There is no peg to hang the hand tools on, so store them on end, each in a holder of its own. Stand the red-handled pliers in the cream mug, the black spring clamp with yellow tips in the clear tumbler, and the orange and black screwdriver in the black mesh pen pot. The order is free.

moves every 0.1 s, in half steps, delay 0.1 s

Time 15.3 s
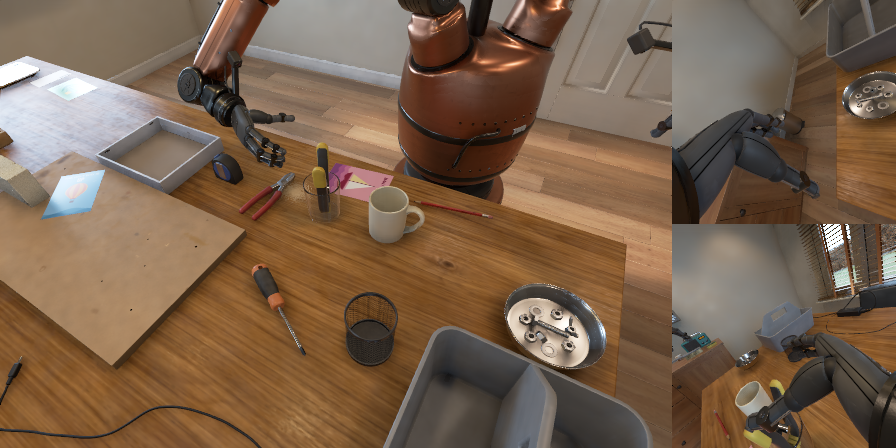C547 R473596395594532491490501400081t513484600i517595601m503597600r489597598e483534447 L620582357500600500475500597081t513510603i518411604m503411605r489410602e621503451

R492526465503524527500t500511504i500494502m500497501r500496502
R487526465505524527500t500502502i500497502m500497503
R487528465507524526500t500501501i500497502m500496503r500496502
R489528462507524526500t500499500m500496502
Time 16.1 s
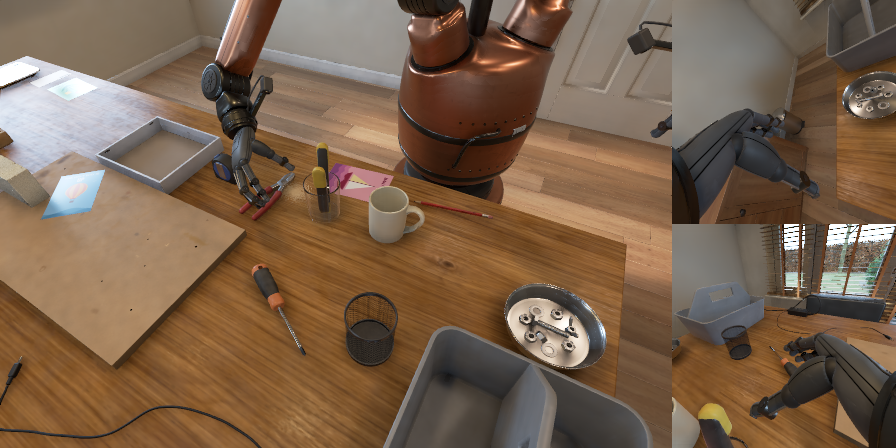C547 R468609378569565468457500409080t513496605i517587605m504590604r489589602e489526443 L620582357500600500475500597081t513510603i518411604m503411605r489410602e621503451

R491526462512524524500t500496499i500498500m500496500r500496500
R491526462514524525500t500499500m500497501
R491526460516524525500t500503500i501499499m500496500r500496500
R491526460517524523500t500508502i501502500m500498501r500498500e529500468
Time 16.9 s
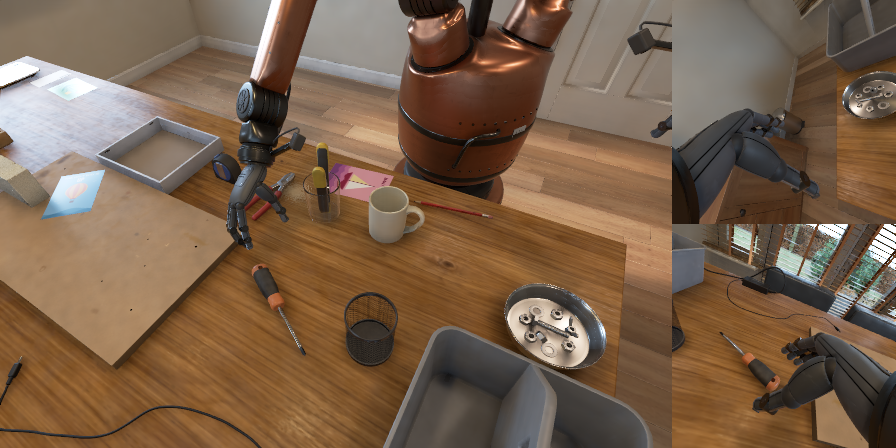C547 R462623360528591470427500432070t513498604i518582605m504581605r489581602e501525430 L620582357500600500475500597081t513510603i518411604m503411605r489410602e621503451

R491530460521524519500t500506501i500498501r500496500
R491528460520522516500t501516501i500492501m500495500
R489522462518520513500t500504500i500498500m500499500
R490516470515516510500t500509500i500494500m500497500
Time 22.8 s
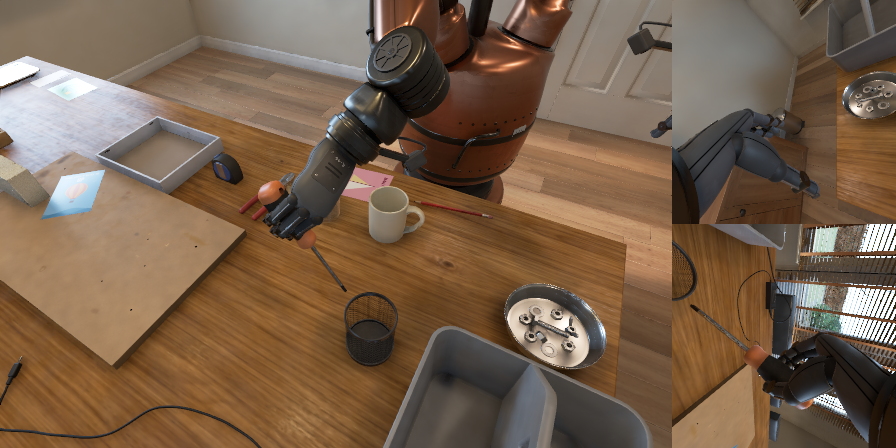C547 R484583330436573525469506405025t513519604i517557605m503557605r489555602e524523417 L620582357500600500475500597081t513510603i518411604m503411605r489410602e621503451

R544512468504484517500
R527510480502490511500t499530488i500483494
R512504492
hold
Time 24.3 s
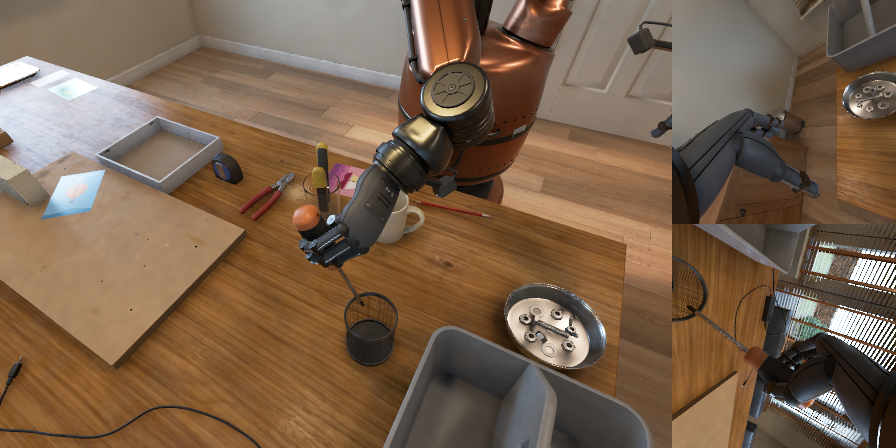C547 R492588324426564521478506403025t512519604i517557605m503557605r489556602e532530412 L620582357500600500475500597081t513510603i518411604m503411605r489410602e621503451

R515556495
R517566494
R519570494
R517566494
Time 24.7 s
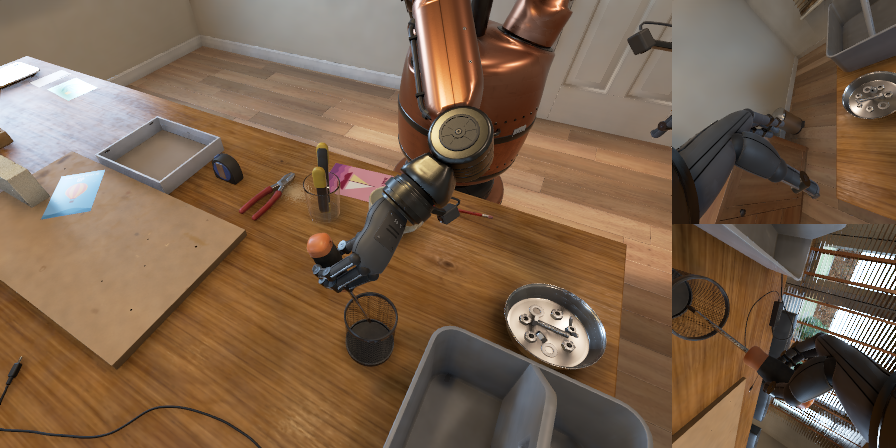C547 R496601323426564521478506403025t512519604i517557605m503557605r489556602e535538408 L620582357500600500475500597081t513510603i518411604m503411605r489410602e621503451

R515562495
R510548497
R507534498
R507520498
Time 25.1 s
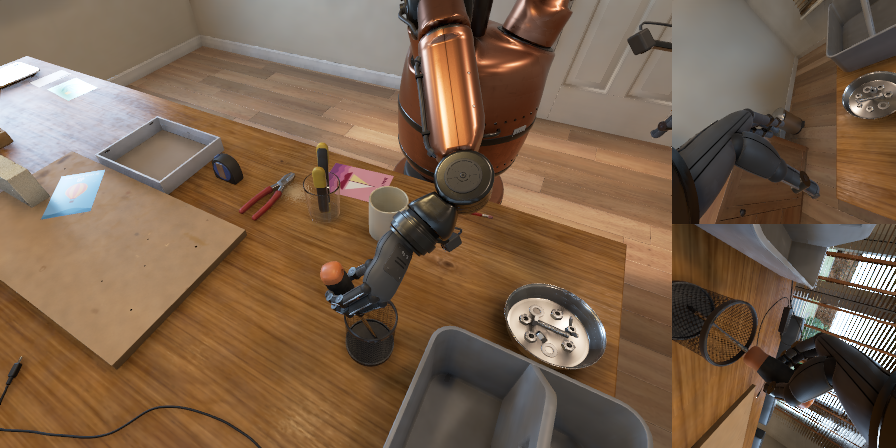C547 R498612322426564521478506403025t512519604i517557605m503557605r489556602e536545406 L620582357500600500475500597081t513510603i518411604m503411605r489410602e621503451

R504512500
hold
hold
hold
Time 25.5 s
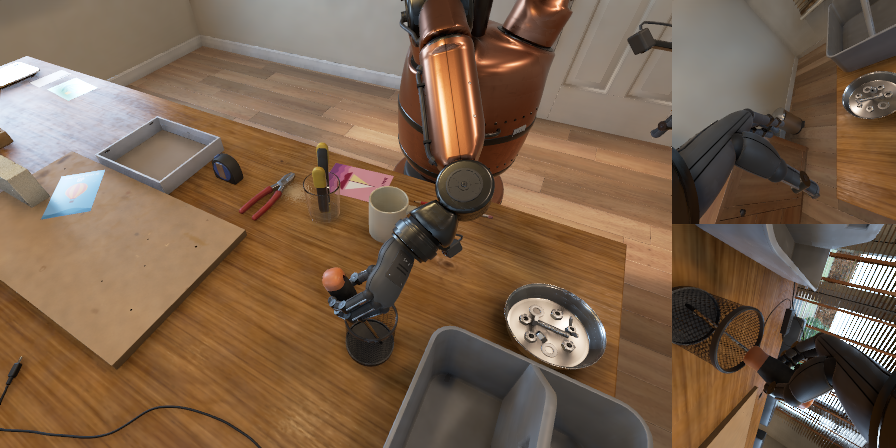C547 R499614321426564521478506403025t512519604i517557605m503557605r489556602e537547405 L620582357500600500475500597081t513510603i518411604m503411605r489410602e621503451

Rt502530489i500484495r501494498
Rt501524493i500488497m500492497r501496498
Rt500508498i500496499m500497499r500498500
R502498501t500499500i500501500m500501500r500501500
R507490498t500497500i500503500m500503500r500503500
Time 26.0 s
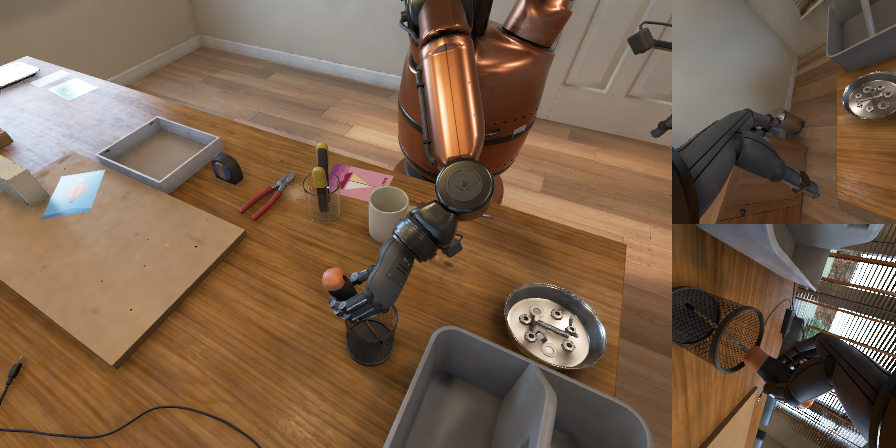C547 R499614321426564521478506403027t512518604i517557605m503557605r489556603e537547405 L620582357500600500475500597081t513510603i518411604m503411605r489410602e621503451

R512480496t500496500i500505500m500505500r500505500
R519462494t500486499i500517500m500511500r500517500
R526448493t500488500i500513500m500513500r500515500
R531438492t501493500r500510499
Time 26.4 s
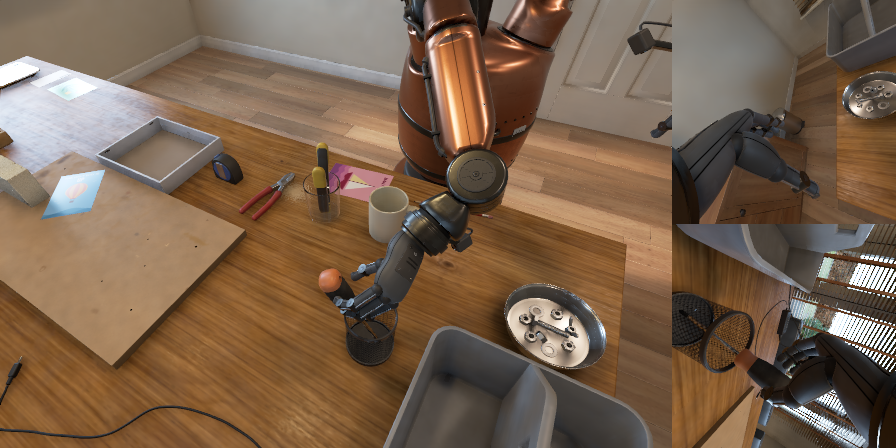C547 R503607320426564520478506403050t512507604i517571605m503568606r489570603e539544406 L620582357500600500475500597081t513510603i518411604m503411605r489410602e621503451

R531432492m500505500
R527422495
R525418497t500501500
R517434500
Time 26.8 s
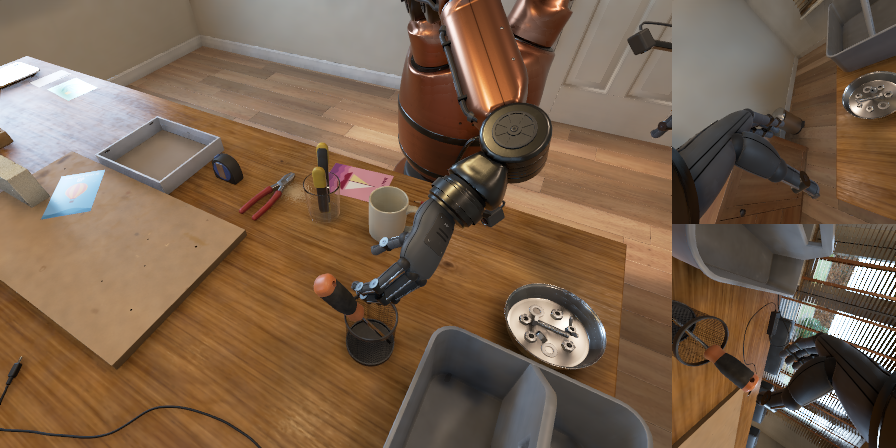C547 R509591319426564520478506403055t513505604i517573605m503573605r489573602e541537407 L620582357500600500475500597081t513510603i518411604m503411605r489410602e621503451

R510460502
R506482500
hold
hold
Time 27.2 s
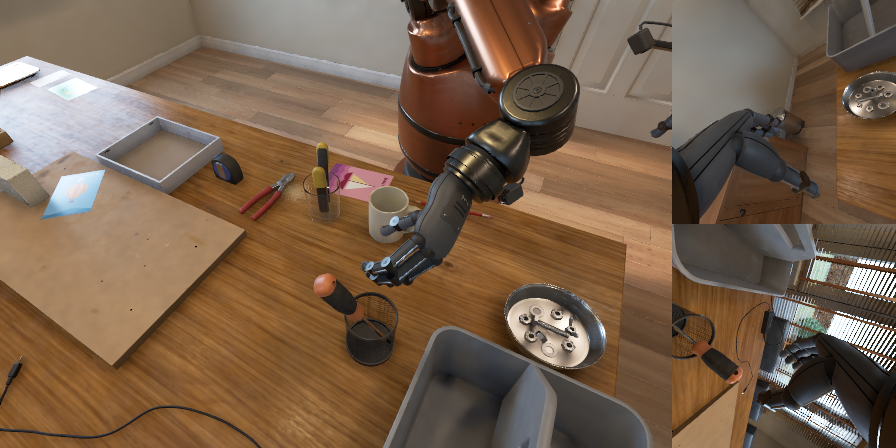C547 R511585319426564521478506403054t513506604i517573605m503573605r489573602e542535408 L620582357500600500475500597081t513510603i518411604m503411605r489410602e621503451

hold
R493502508501504498500
R485506518499510497500t500499500i500501500m500501500r500501500
R475512533498520495500
R466518545497530490500t500498500i500502500m500502500r500502500e487486506
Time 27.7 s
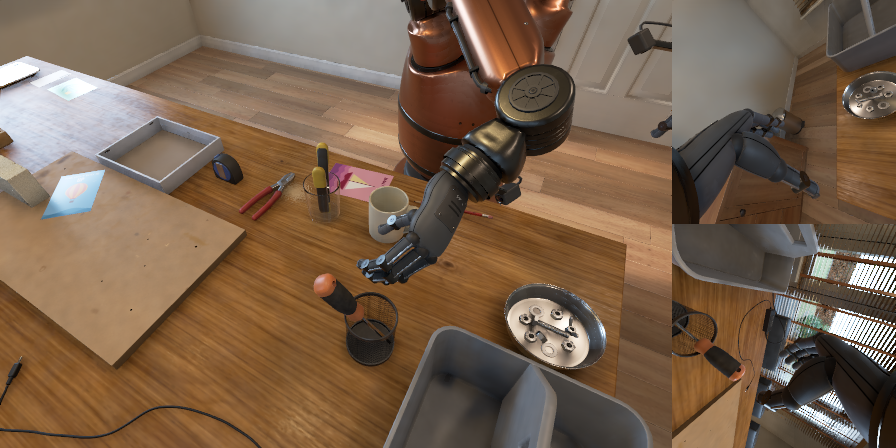C547 R509586320428565523475506403054t513506604i517573605m503573605r489573602e541534408 L620582357500600500475500597081t513510603i518411604m503411605r489410602e621503451

R456520554496534488500e481482510
R449518560493536489500t500498500r500502500
R448520564493538489500
R449518560493538489500t500498500i500502500m500501500r500502500
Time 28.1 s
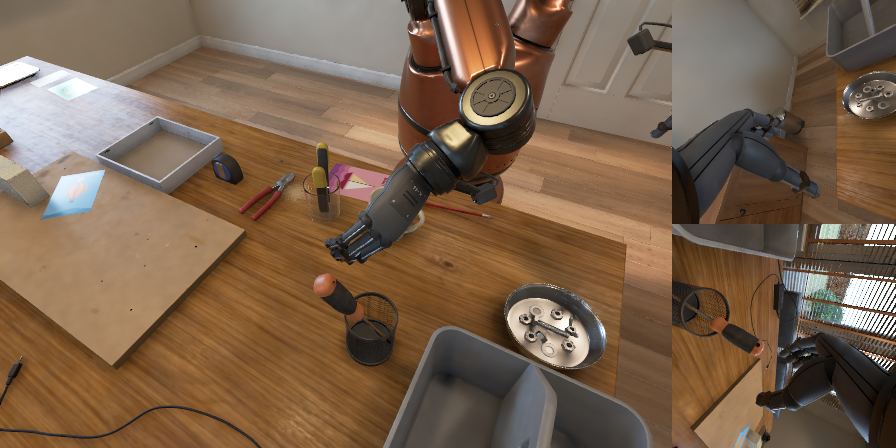C547 R499591334442572538450505414058t513504604i517575605m503575605r489575602e535529411 L620582357500600500475500597081t513510603i518411604m503411605r489410602e621503451

R449516560493536491500t500499500
R447510561491536490500t500498500m500502500
R445502560491536490500i500501500
R448498559490536492500t500498500i500502500m500502500r500502500
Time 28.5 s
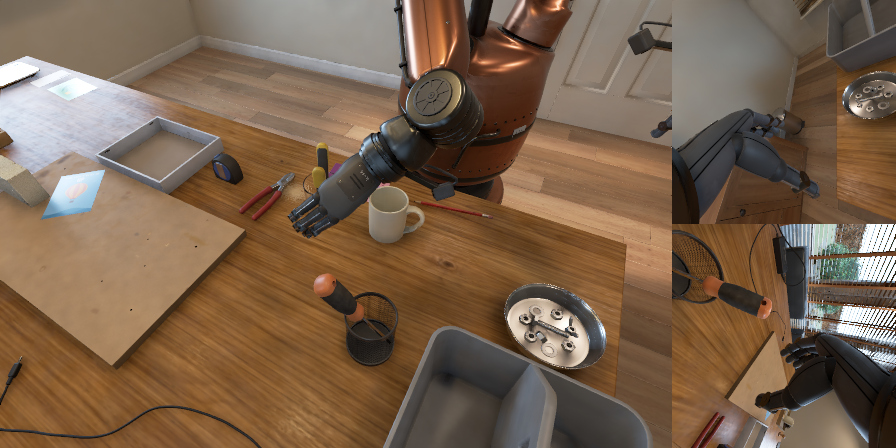C547 R490594346458578546431505428061t513503604i517576605m503576605r489577602e529526414 L620582357500600500475500597081t513510603i518411604m503411605r489410602e621503451

R448498559489536494500
R446500563489538494500t500498500m500502500
R445500565489538494500i500501500
R448498564489536494500t500498500i500502500m500502500r500502500
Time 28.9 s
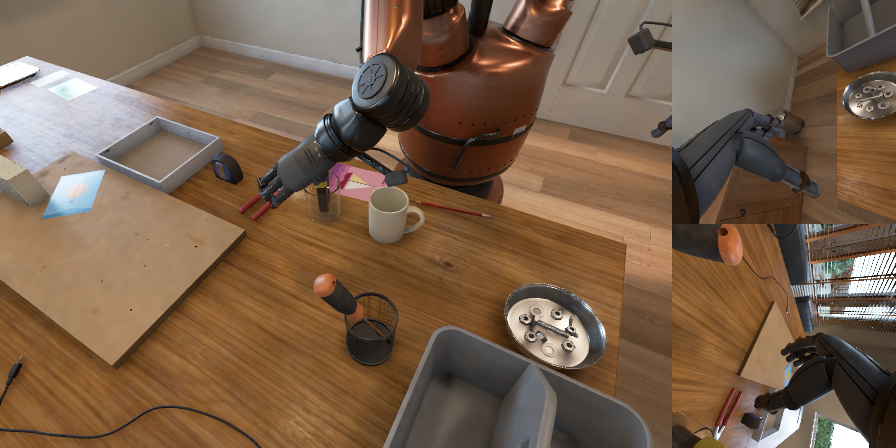C547 R479595359475584549414504450064t512501604i517578605m503578605r489578602e522521419 L620582357500600500475500597081t513510603i518411604m503411605r489410602e621503451

R448496564489536496500t500499500
R450498564488536498500t500499500m500502500
R451506563488536498500
R452516559488536498500t500498500i500501500r500501500
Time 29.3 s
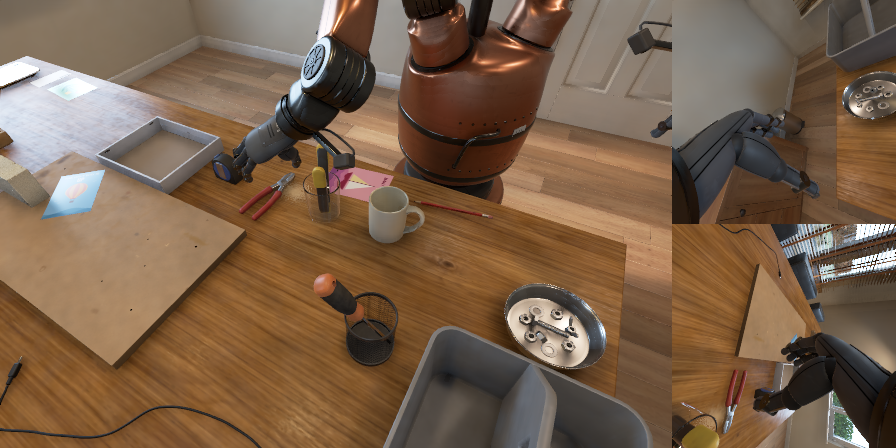C547 R467595375493589545402504478068t512499604i517580605m503580605r489580602e514516427 L620582357500600500475500597081t513510603i518411604m503411605r489410602e621503451

R456532554487536499500t500499500
R464548549487536499500t500498500i500502500m501502500r500502500
R470556546487536499500
R470558544487538501500i500502500m500502500r501502500e483522494
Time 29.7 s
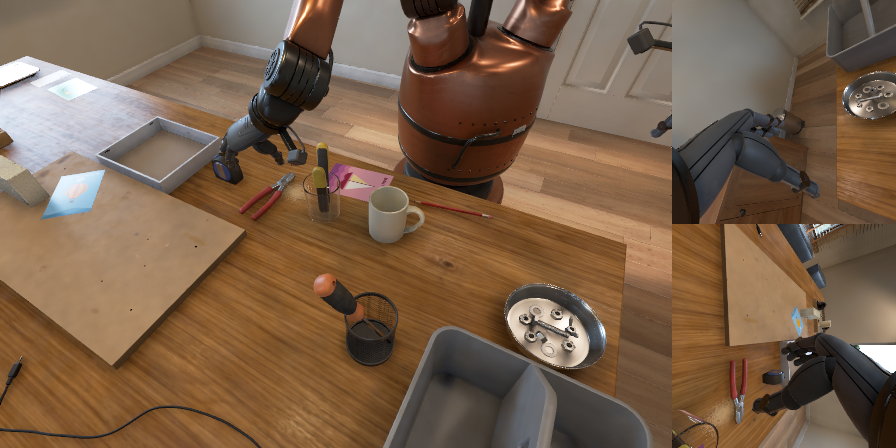C547 R458603386506593536400504505072t512497604i518581605m503581606r489582602e508519429 L620582357500600500475500597081t513510603i518411604m503411605r489410602e621503451

R468558544488536504500t500499500
R468558544488536504500t500499500i500501500m500502500r500502500
R470558546488536504500i500501500m500501500
R469560548489536507500t500498500i500501500m500502500r500502500
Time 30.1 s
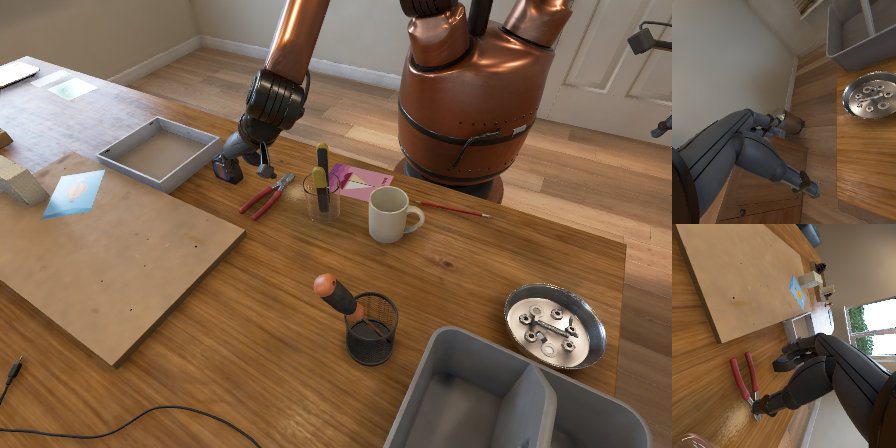C547 R452616395512596525405503532075t512496604i518583605m503583606r490584602e504525428 L620582357500600500475500597081t513510603i518411604m503411605r489410602e621503451

R470558544489534507500i500501500m500501500
R473554537490532505500
R479540526492524503500
R485526516497514503500
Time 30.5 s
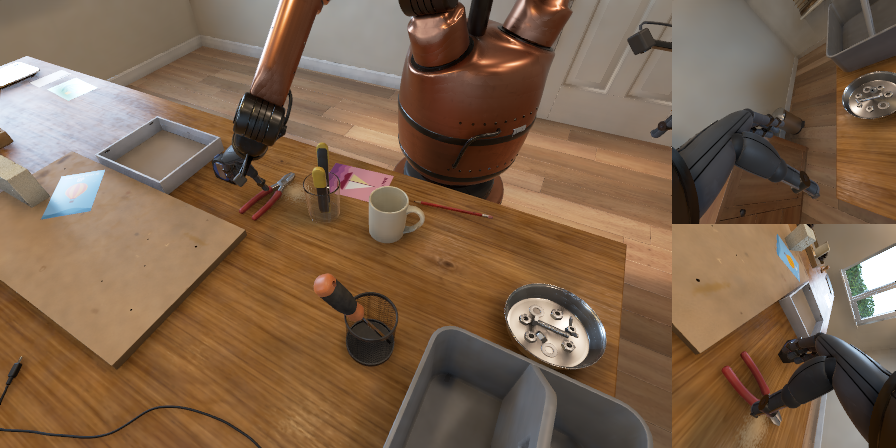C547 R446629404513598514416503555078t512494604i518584605m503584606r490585602e499532428 L620582357500600500475500597081t513510603i518411604m503411605r489410602e621503451

R493510508
R499502504
hold
hold
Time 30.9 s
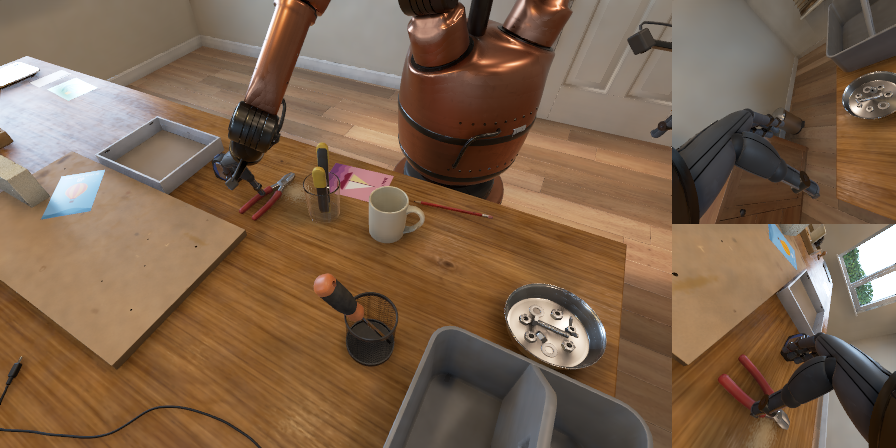C547 R444631405513598513419503558078t512494604i518584605m503584606r490585602e498533428 L620582357500600500475500597081t513510603i518411604m503411605r489410602e621502451

hold
hold
R501500498
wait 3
R506516502
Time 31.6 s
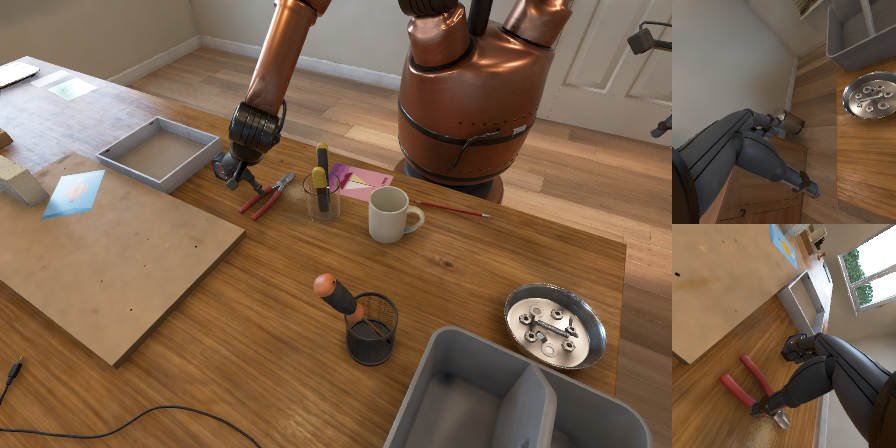C547 R444631405513598513418503558078t512494604i518584605m503584606r490585602e498533428 L620582357500600500475500597081t513510603i518411604m503411605r489410602e621502451

R510536502
R510558502500498500500
R509568504499496502500t500505500i500495500m500496500r500495500
R507554505
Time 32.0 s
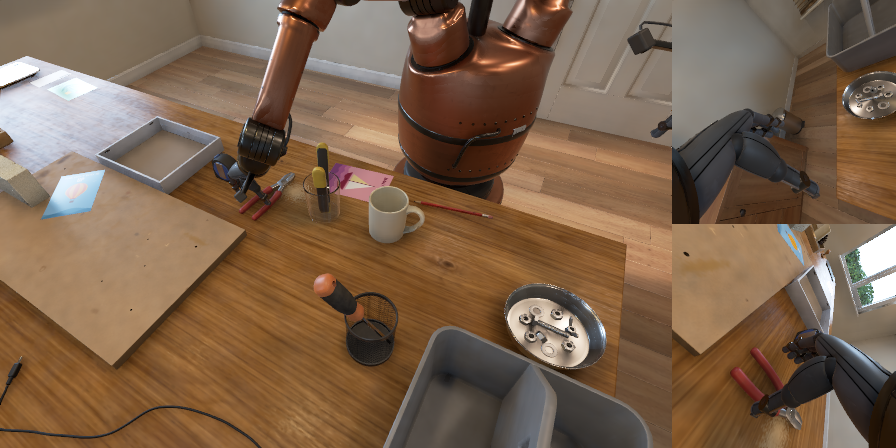C547 R446643405512598513418502557076t512495604i518583605m503584606r490584602e498540425 L620582357500600500475500597081t513510603i518411604m503411605r489410602e621503451

R503530503t500502500i500499500m500501500
R501512503t500509501i500496501m500498500
R501502503t500501500i500499500
Ri500499500
